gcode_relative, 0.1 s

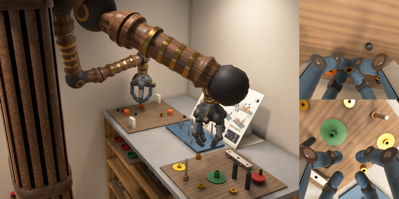R 541 -235 161, 0 0 -100, 0 100 0, 40, tips 0 -30 179, 30 0 179, 0 30 179, -30 0 179. L 567 489 90, -2 12 -99, -52 -85 -9, 9, tips 0 14 178, 14 0 177, 0 -14 177, -14 0 177. Base. Camera -222 -1219 826, 41 83 -36, 89 -45 -1

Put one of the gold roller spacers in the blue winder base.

T1 G91 G1 X0.0 Y0.0 Z0.0 A0.0 B0.0 C0.0 S39.2
T2 G91 G1 X5.3 Y-22.5 Z2.9 A-0.1 B-0.1 C2.2 S0.0
T2 M100 (thumb) 0.0 1.0 1.0
